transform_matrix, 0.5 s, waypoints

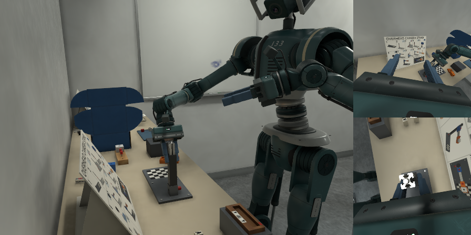R 519 6 150, 1 49 -87, 100 -2 0, 27. L 442 286 404, 81 -50 -30, -53 -85 0, 65. Base. Camera 809 958 526, -31 -93 -22, -95 32 -3
right matrix: 0.018 1.000 0.015 0.519 0.871 -0.023 0.490 0.006 0.490 0.004 -0.872 0.150; gripper: 0.027
left matrix: 0.255 -0.531 0.808 0.442 -0.165 -0.847 -0.505 0.286 0.953 -0.005 -0.304 0.404; gripper: 0.065
base: 0.000 0.000 0.000

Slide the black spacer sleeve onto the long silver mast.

right matrix: 0.019 1.000 0.015 0.519 0.872 -0.024 0.490 0.006 0.490 0.004 -0.872 0.151; gripper: 0.045
